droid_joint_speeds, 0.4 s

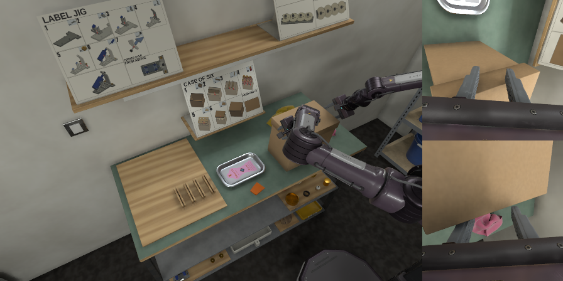R joints 101 35 -123 89 -40 -16 -129, 653 -176 247, 55 5 -84, 84 0 55, 56. L joints 97 31 -117 88 -45 -18 53, 651 133 253, 54 -6 -84, 84 0 55, 40. Torso joints 932. Base. Camera -2 816 1214, 61 -27 -75, -45 -89 -4

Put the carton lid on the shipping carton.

[0.17, 0.23, 0.00, 0.26, -0.10, 0.00, -0.02, 0.24, 0.14, 0.23, 0.03, 0.28, -0.13, -0.02, 0.03, 0.28, 0.000, 0.000, 0.000, 0.000]
